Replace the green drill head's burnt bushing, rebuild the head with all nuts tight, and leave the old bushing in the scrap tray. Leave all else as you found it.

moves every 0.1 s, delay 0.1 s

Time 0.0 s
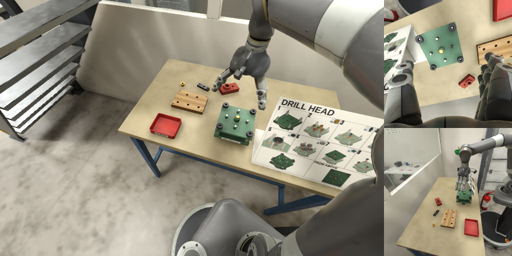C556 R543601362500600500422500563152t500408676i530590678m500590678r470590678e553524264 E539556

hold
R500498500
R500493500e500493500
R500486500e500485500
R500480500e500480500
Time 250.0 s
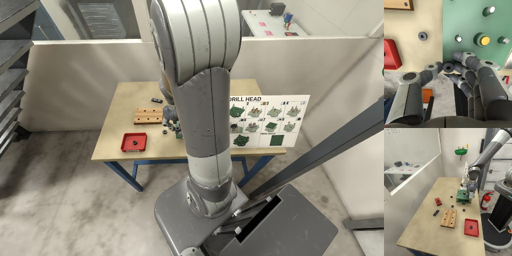C554 R479667372500600500599500485023t500477676i530517677m500523679r470516677e499525309 E464555

R501500500500549500500t500506498i500500501m500493498
R500500500500549500500t500510496i500498499m500491497r500498499
R500500500500549500500t500511496i500497499
R501500499500550500500
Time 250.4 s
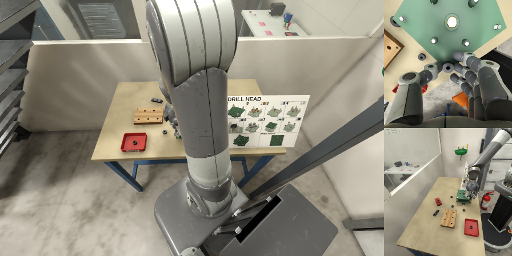C554 R479667372500600500561500421023t500477676i530518677m500523679r470517677e497525308 E464555

R501500499500540499500t500505498i500499500m500495498
R500500499500520499500t500501500i500501501m500499500r500501501
Rt500498500i500503501m500501500r500503501
Rt500497500i500505501m500503500r500504501
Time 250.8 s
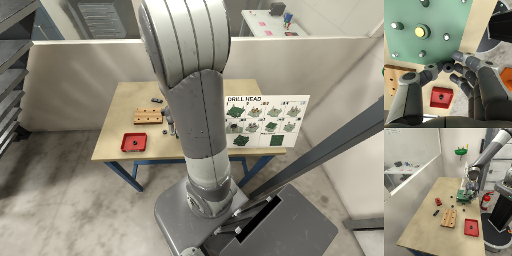C554 R479667372500600500519500402025t500476676i530517677m500524679r470516677e496525307 E464555

Rt500496500i500506500m500504500r500505500
Rr500505500
Rt500497500m500502500r500503500
R500500500500490500500t500499500i500503501r500504501
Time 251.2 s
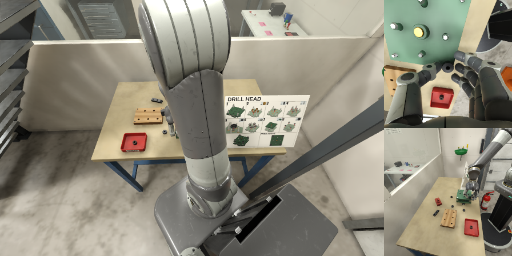C554 R479667371500600500519500402032t500472676i530523677m500527679r470522677e496525307 E464555

R500500500500470500500i500503501m500499500r500504501
R500500500500455500500
R500500500500450501500m500499499
R500500500500449501500i500501500
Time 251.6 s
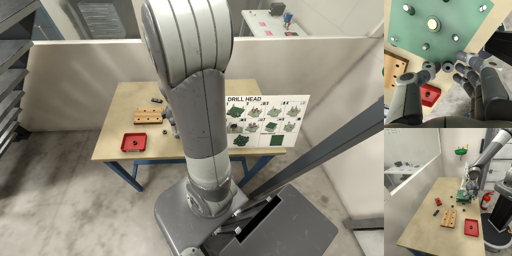C554 R479667371500600500564500423032t500472676i530525678m500527679r470525678e497525308 E464555

R501499500500449500500r500501500
R500499500500450500500
R500500501500450500500
R500500501500449500500
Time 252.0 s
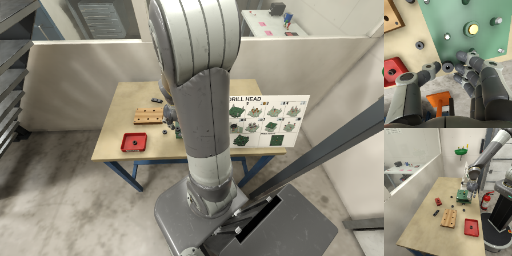C554 R479667371500600500600500490032t500472676i530526678m500526678r470526678e499524308 E464555

R500500500500449500500
R500500500500449500500
R500500500500450500500
R500500500500450500500
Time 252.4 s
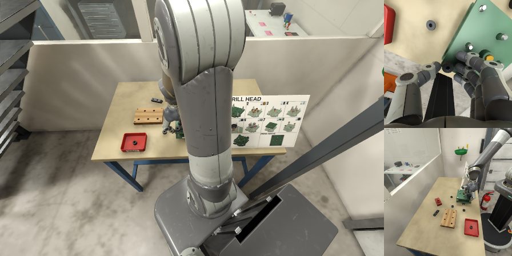C554 R479667372500600500577500563032t500472676i530526678m500526678r470526678e501524309 E464555

R500500500499449500500
R500500500499449500500
R500500500500449500500
R500500500500449500500
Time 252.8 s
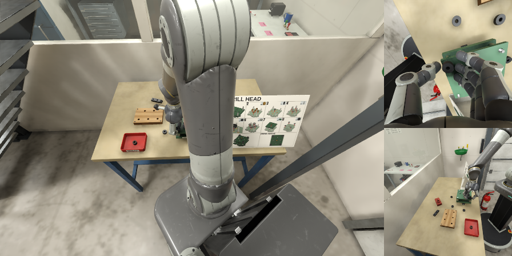C554 R479667372500600500510500600032t500472676i530526678m500526678r470526678e502524310 E464555

R501499500500450500500
R500500500499450500500
R500500500499450500500
R500500500500449500500
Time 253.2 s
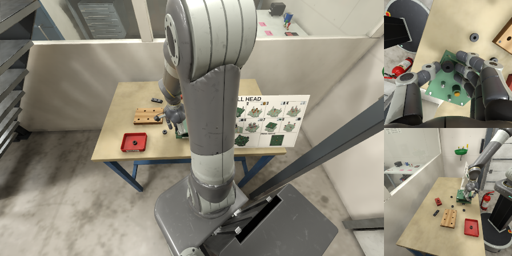C554 R479667371500600500437501578032t500472676i530526678m500526678r470526678e504524311 E464555

R500500500500449500500
R500500500500449500500
R500500500500450500500e508500503
R500500500500450500500
